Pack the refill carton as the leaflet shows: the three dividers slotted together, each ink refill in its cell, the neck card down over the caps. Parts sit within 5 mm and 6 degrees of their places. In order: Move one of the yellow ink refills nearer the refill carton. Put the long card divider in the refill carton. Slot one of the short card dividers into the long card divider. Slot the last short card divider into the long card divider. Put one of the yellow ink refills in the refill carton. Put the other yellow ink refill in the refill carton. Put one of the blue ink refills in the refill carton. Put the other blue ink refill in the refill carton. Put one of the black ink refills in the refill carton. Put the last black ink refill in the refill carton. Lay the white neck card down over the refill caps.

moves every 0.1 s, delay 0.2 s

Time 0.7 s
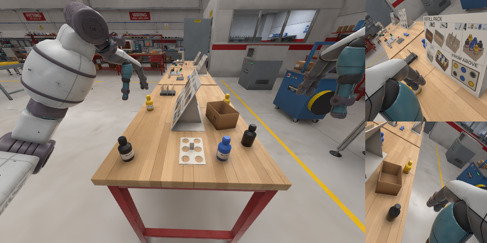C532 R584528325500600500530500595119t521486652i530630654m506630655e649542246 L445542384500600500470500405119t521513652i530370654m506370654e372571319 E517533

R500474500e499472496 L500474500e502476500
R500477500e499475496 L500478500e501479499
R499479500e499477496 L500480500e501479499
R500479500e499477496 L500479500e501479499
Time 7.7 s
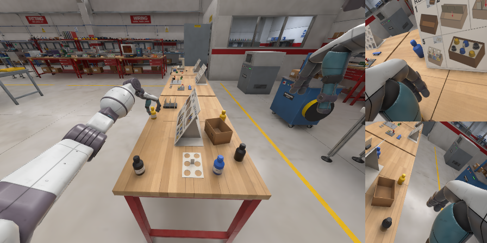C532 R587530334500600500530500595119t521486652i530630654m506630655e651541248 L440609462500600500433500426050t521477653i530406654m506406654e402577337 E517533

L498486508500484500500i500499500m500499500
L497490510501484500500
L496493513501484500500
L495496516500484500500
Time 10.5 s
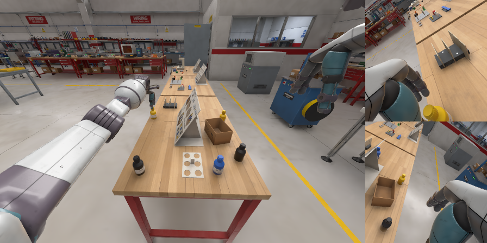C532 R587530334500600500530500595119t521486652i530630654m506630655e651541248 L433608486500600500508500400050t521477653i530406654m506406654e423562346 E517533

L499507501t500493499i500505499m500503499
L499505501t500501500i500499500m499500500
Lt500497500i500503500m500502500
Lt500504501i500499501m500500501
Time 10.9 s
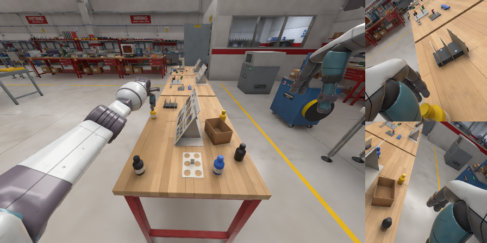C532 R587530334500600500530500595119t521486652i530630654m506630655e651541248 L433612486500600500508500400041t522471653i530410654m506409654e424563346 E517533

hold
hold
Lt500498500i500502500m500502500
Lt500494500i500506500m500506500
hold
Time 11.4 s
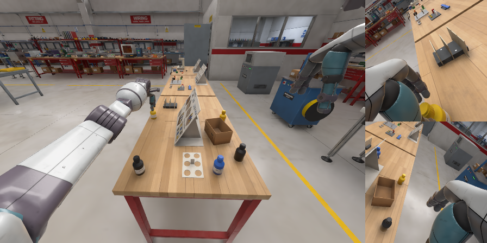C532 R587530334500600500530500595119t521486652i530630654m506630655e651541248 L433612486500600500508500400045t522474654i530409655m506409655e424563346 E517533

Lt500495500i500506500m500506500
Lt500495500i500506500m500506500
Lt499495500i500506500m500506500
Lt499495500i500506500m500506500
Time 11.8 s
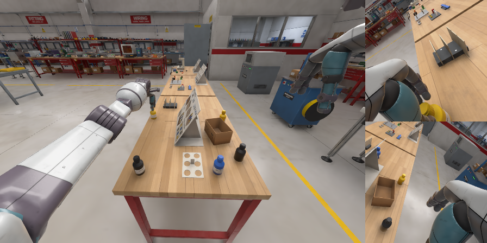C532 R587530334500600500530500595119t521486652i530630654m506630655e651541248 L433612486500600500508500400031t522468654i530417655m506416655e424563346 E517533

Lt500500499i500506500m500506500
Li500506499m500500499
Lt500493499i500502499m500502499
Lt501485497i500504498m500503498
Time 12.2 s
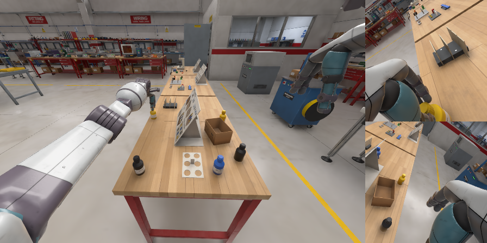C532 R587530334500600500530500595119t521486652i530630654m506630655e651541248 L433612486500600500508500400023t521467654i530424655m506422655e424563346 E517533

Lt501484497i500505498m500504499
Lt501487497i500507498m500505498
Lm500506498
hold
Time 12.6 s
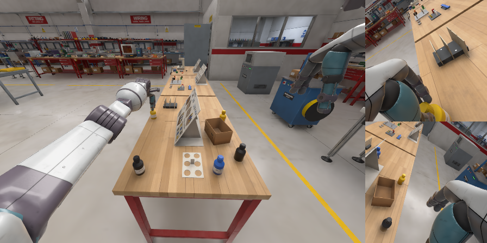C532 R587530334500600500530500595119t521486652i530630654m506630655e651541248 L433612486500600500508500400020t522463653i530424654m506421655e424563346 E517533

hold
L500498500
L500496500
L500491499
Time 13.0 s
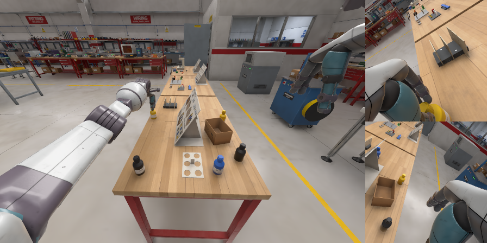C532 R587530334500600500530500595119t521486652i530630654m506630655e651541248 L433612486500600500508500400020t522463653i530424654m505421655e424563346 E517533

L500487497
L500481494
L501477491500501500500t500487497
L502474486500502500500t500486496i499507498m501507497
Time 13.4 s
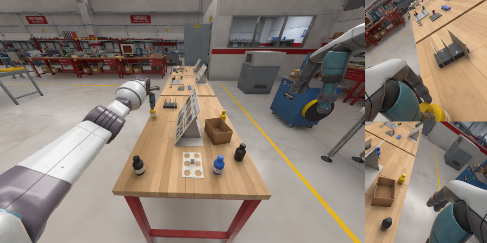C532 R587530334500600500530500595119t521486652i530630654m506630655e651541247 L433608485500600500508500400020t522463653i530424654m505421655e421564345 E517533

L503473480500503500500t500484495i499509497m501508497e470510491
L503472472499505500500t501483495
L502472466499506499500i500509497
L502473462499506499500
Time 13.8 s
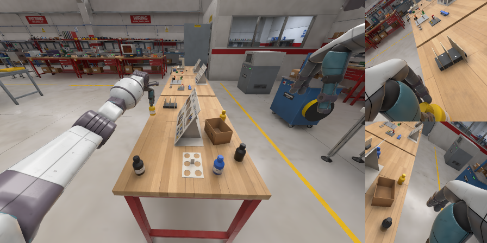C532 R587530334500600500530500595119t521486652i530630654m506630655e651541247 L434597477499600501504501400019t521463653i530425654m505421655e410568342 E517533

L503473461499506499500
L504473461499507499500
L503473462498507499500
L504476460498507500500
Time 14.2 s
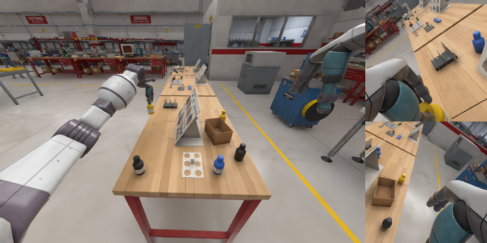C532 R587530334500600500530500595119t521486652i530630654m506630655e651541247 L436586462499600502495502400019t522463653i530425654m506421655e396574336 E517533

L505480458498507500500e473502486
L505483455499508499500
L503485454498508499500
L502487453498508499500
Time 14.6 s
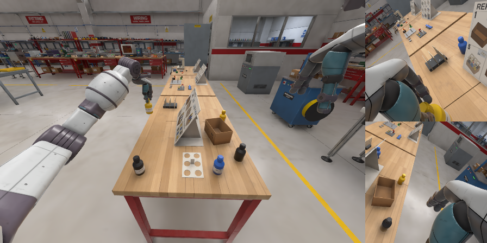C532 R587530334500600500530500595119t521486652i530630654m506630655e651541247 L437578447499600501487501401019t522463653i530425654m506421655e388575331 E517533

L501489453498509499500
L501492453499509499500
L500492454499509500500
L500493454498509500500
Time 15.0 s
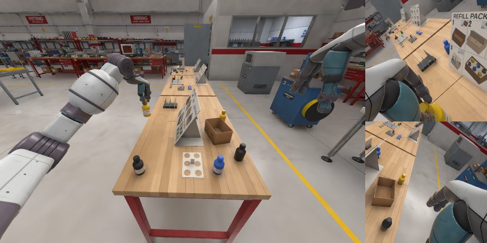C532 R587530334500600500530500595119t521486652i530630654m506630655e651541247 L438573426500600502474502403019t522463653i530425654m506421655e373577321 E517533

L500492454498509499500e474496479
L501493454498509499500
L501492453498509499500
L501492451498509500500
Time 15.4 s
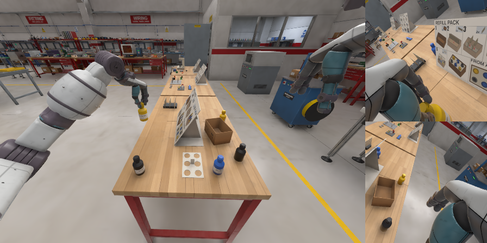C532 R587530334500600500530500595119t521486652i530630654m506630655e651541247 L438570408499600501463501407019t522463653i530425654m506421655e362577312 E517533

L500491450499508500500
L499491451499508499500
L499492452499509499500
L500492454498509499500
